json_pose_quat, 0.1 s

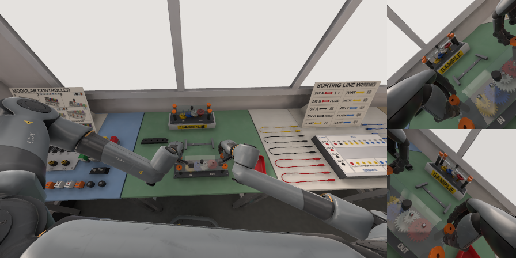R 444 -131 901, -1 0 -100, 98 21 -1, 22, tips 16 27 124, 25 66 124, 6 64 124, -13 42 57. L 423 93 903, 1 0 -100, -100 3 -1, 23, tips 16 -26 124, 25 -65 125, 6 -65 125, -13 -40 66. Base. Camera 125 4 1505, 62 4 -78, 6 -100 0
{"right": {"position": [0.444, -0.131, 0.901], "rotation": [0.005, -0.627, -0.779, 0.001], "gripper": 0.022, "thumb": [0.016, 0.027, 0.124], "index": [0.025, 0.066, 0.124], "middle": [0.006, 0.064, 0.124], "ring": [-0.013, 0.042, 0.057]}, "left": {"position": [0.423, 0.093, 0.903], "rotation": [0.005, -0.696, 0.718, -0.003], "gripper": 0.023, "thumb": [0.016, -0.026, 0.124], "index": [0.025, -0.065, 0.125], "middle": [0.006, -0.065, 0.125], "ring": [-0.013, -0.040, 0.066]}, "base": [0.000, 0.000, 0.000]}

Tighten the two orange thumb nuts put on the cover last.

{"right": {"position": [0.445, -0.130, 0.901], "rotation": [0.002, -0.524, -0.852, 0.002], "gripper": 0.023, "thumb": [0.016, 0.027, 0.123], "index": [0.025, 0.067, 0.124], "middle": [0.006, 0.065, 0.124], "ring": [-0.013, 0.041, 0.058]}, "left": {"position": [0.425, 0.093, 0.903], "rotation": [0.008, -0.601, 0.800, 0.000], "gripper": 0.007, "thumb": [0.017, -0.034, 0.122], "index": [0.025, -0.061, 0.123], "middle": [0.006, -0.064, 0.123], "ring": [-0.013, -0.040, 0.064]}}
